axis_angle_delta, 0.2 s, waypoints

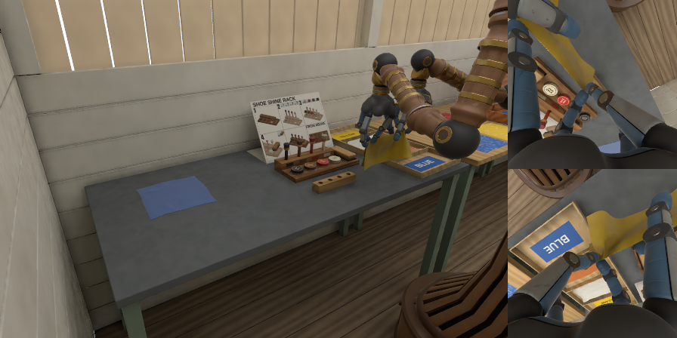R 444 66 191, 0 0 -100, 96 27 0, 0, tips 0 3 175, 123 0 175, 1 22 175, -123 0 175. L 443 275 190, 0 0 -100, -99 -16 0, 0, tips 0 -4 177, 128 0 172, 0 -24 175, -55 0 179. Base. Camera -379 1288 640, 79 -45 -42, -50 -86 -1

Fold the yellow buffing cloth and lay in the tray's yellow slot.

right position: 0.0 0.0 0.0; rotation: -0.99 -0.07 -0.09 0.1; thumb: 0.0 0.2 -0.2; index: 0.6 0.0 -0.5; middle: -0.1 -0.4 -0.2; ring: -0.6 0.0 -0.5
left position: 0.0 0.0 0.0; gripper: 0.1; thumb: 0.0 -0.4 -0.2; index: 0.1 0.0 -0.1; middle: 0.0 0.6 -0.3; ring: 0.0 0.0 0.0
base: 0.0 -3.3 0.0
